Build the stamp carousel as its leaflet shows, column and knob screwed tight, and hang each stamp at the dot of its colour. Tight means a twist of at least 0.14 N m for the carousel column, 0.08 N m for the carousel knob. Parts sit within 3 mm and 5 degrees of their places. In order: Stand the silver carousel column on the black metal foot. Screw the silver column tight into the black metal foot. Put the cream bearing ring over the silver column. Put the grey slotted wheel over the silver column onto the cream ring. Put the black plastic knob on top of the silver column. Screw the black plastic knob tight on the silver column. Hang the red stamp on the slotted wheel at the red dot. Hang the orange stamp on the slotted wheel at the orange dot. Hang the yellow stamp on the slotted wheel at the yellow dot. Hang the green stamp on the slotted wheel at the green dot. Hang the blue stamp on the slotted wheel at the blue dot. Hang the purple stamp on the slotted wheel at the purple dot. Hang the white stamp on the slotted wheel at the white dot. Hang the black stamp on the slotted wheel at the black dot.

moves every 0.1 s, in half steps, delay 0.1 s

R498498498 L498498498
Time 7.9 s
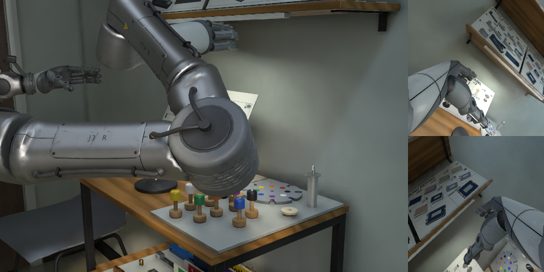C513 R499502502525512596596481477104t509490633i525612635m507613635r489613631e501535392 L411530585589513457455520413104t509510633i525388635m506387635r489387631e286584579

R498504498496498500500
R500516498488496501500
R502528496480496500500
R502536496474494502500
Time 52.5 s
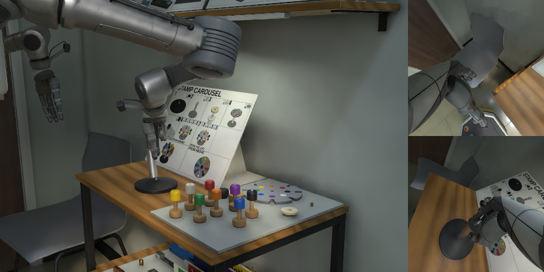C513 R462583570507600501487500599009t516535634i526567636m506553630r489547560e502506472 L382559612537586464537451421104t509510633i525388635m506387635r489387631e287517610

Rt495520493
Rt495520493
Rt495520493
Rt495520493
R502500498t495520493
R500498498t495520493
Rt495520493
Rt495520493
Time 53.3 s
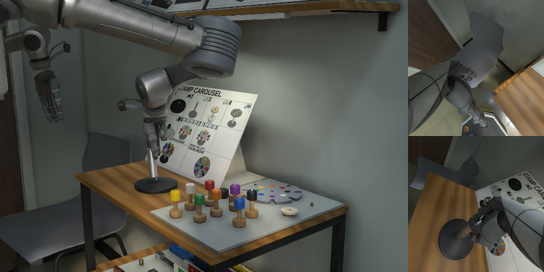C513 R462583570507600501487500599009t516535634i526567636m506553630r489547560e502506472 L382559612537586464537451421104t509510633i525388635m506387635r489387631e287517610

Rt495520493
Rt495520493
Rt495520493
Rt495520493
R500496498t495520493
Rt495520493
R502496496502500502500t495520493
R504496496506500503500t495520493
R508496497510500505500t495520493
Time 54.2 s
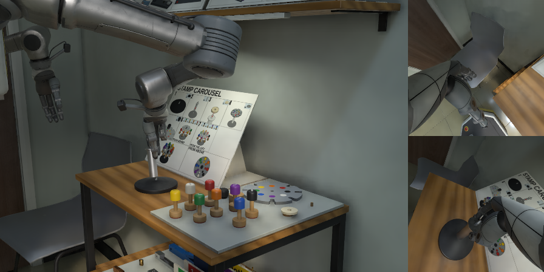C513 R463582570506600502487499599009t516535634i526567636m506553630r489547560e502506471 L382559612537586464537451421104t509510633i525388635m506387635r489387631e287517610

R511496495509500507500t495520493e505496484
R509498495509500507500t495520493e507486491
R506498497508500505500t495520493e507484495
R502498498504500504500t495520493
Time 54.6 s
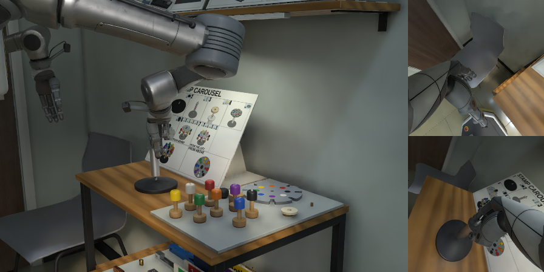C513 R464582570502600508487492599009t516535634i526567636m506553630r489547560e503504468 L382559612537586464537451421104t509510633i525388635m506387635r489387631e287517610

R500498498502500502500t495520493
Rt495520493
Rt495520493
Rt495520493
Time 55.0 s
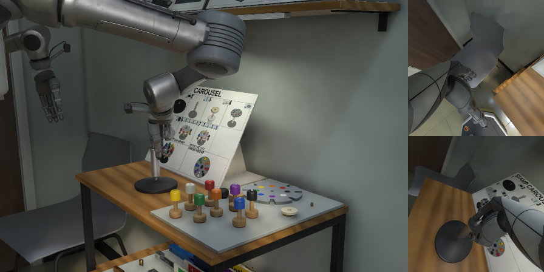C513 R465582570501600510487491599009t516535634i526567636m506553630r489547560e504504467 L382559612537586464537451421104t509510633i525388635m506387635r489387631e287517610

Rt495520493
R500500498t495520493e501486510
R500502498t495520493e501484514
R498504498t495520493e501484514
R498506496t495520493e501488510
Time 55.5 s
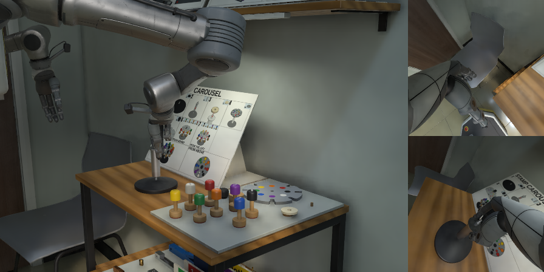C513 R465583570501600510487491599009t516535634i526567636m506553630r489547560e504502469 L382559612537586464537451421104t509510633i525388635m506387635r489387631e287517610

R500504498t495520493e499498506
R500504496t495520493
R498504496t495520493
R498504498t495520493
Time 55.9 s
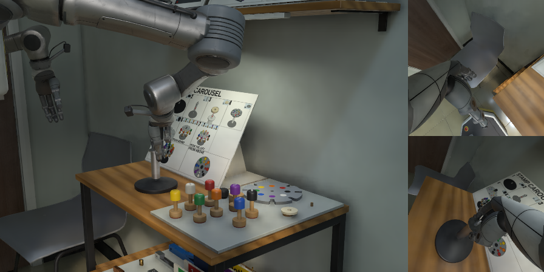C513 R465584570501600509487491599009t516535634i526567636m506553630r489547560e504501470 L382559612537586464537451421104t509510633i525388635m506387635r489387631e287517610

R498504496t495520493
R498496496t495520493
Rt495520493
R498498498t495520493
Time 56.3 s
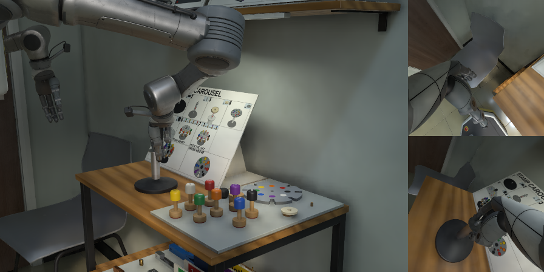C513 R465584570501600509487491599009t516535634i526567636m506553630r489547560e504501470 L382559612537586464537451421104t509510633i525388635m506387635r489387631e287517610

Rt495520493
Rt495520493
Rt495520493
R498498496500504500500t495520493
R498498496500512500500t495520493
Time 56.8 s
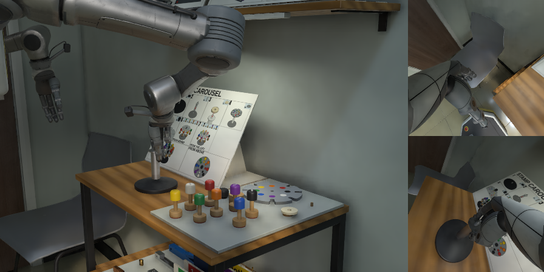C513 R465584570501600509488491599009t516535634i526567636m506553630r489547560e504501470 L382559612537586464537451421104t509510633i525388635m506387635r489387631e287517610

R496500496500522500500t495520493
R497500494500532500500t495520493
R497500494502538500500t495520493
R497498494502540498500t495520493
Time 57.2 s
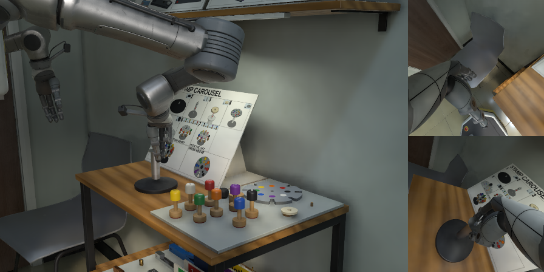C513 R465584569502600509506491599009t516535634i526567636m506553630r489547560e503507468 L382559612537586464537451421104t509510633i525388635m506387635r489387631e287517610

R497498494500540498500t495520493
R496498496500540500500t495520493
R496498496500540500500t495520493
R494498495500540498500t495520493
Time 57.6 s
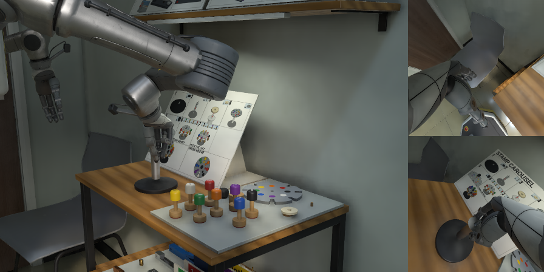C513 R465584569505600508538491592009t516535634i526567636m506553630r489547560e498517468 L382559612537586464537451421104t509510633i525388635m506387635r489387631e287517610

R494498495500540498500t495520493
R494498495500540498500t495520493
R494498495500540500500t495520493
R494498495500540500500t495520493e479516534
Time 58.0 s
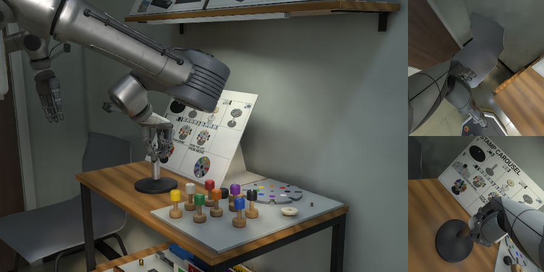C513 R465584568507600506563491577009t516535634i526567636m506553630r489547560e494523473 L382559612537586464537451421104t509510633i525388635m506387635r489387631e287517610

R494498495500540498500t495520493e486494547
R494498497500540498500t495520493e491474557
R494498497500540500500t495520493e490466561
R494498497500540500500t495520493e486466561
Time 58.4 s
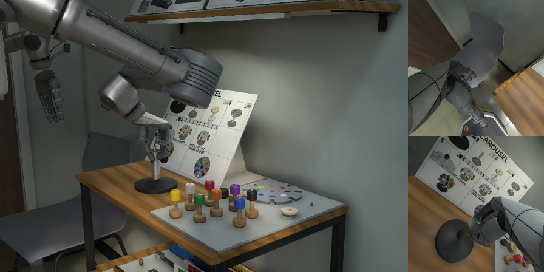C513 R465584567508600504581491558009t516535633i526567636m506553630r489547560e492521480 L382559612537586464537451421104t509510633i525388635m506387635r489387631e287517610

R494498497498540500500t495520493e484468561
R494498499498540500500t495520493e480468560
R494498499500540500500t495520493e479468558
R494498499500540500500t495520493e477470556
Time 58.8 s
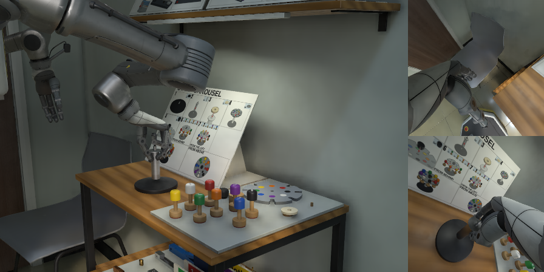C513 R464584566509600501594491532009t516535633i526567636m506553630r489547560e489514492 L382559612537586464537451421104t509510633i525388635m506387635r489387631e287517610

R494498499498538500500t495520494e475472554
R494498499498538500500t495520494e473472552
R496498500500532500500t495520493e478476540
R498498500500518500500t495519493
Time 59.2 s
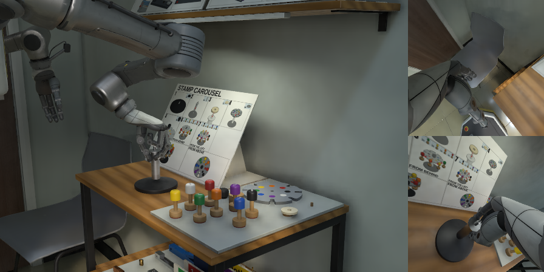C513 R463584566509600499599491505009t516535634i526567636m506553630r489547560e485508502 L382559612537586464537451421104t509510633i525388635m506387635r489387631e287517610

Rt495520493
Rt495519493
Rt495520493
R500498498t495520493
Rt495520493
Rt495520493
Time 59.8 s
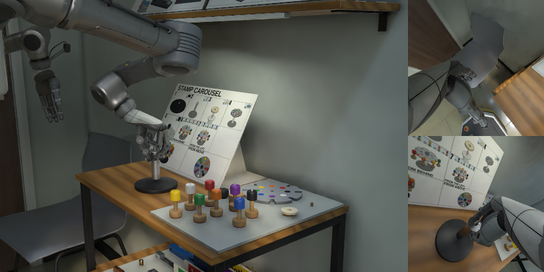C513 R463584566509600498600491500009t516535634i526567636m506553630r489547560e484507505 L382559612537586464537451421104t509510633i525388635m506387635r489387631e287517610

Rt495520493
Rt496513496i498487495
R498498500t499503499i500497499e497494506
Rt500499500i500501500e495488512
Rm500501500
R500500500t500499500i499500500m500502500
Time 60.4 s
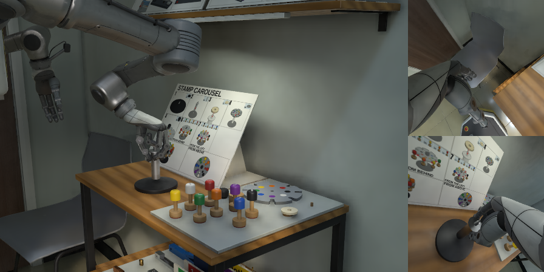C513 R463584566509600498600491500010t516534634i526569636m506553630r489547560e483505505 L382559612537586464537451421104t509510633i525388635m506387635r489387631e287517610

Rt500499500i499500500m500502500
Rt499497500i500503500m500505501
Rt499492500i500507499m501516503r500498504
Rt498489500i500509499m501524505r500499506
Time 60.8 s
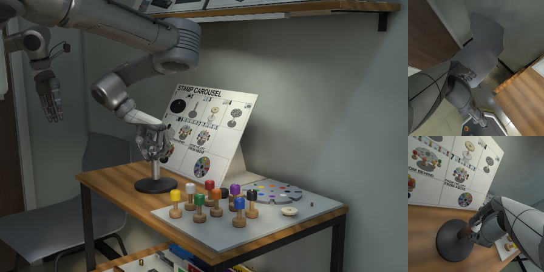C513 R463585566509600498600491500015t516532634i525570636m506556630r489547560e483505506 L382559612537586464537451421104t509510633i525388635m506387635r489387631e287517610

Rt498489500i500509499m500521504r500499506
Rt498491500i500509500m500514502r500499506
Rt499495500i500505500r500498505
hold
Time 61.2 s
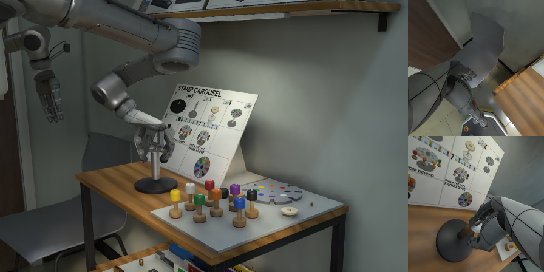C513 R463585566509600498600491500045t514520634i525581635m507580635r489545567e483505506 L382559612537586464537451421104t509510633i525388635m506387635r489387631e287517610

Rm500501500
Rr500500501
Re497492508
R498496498500498500500
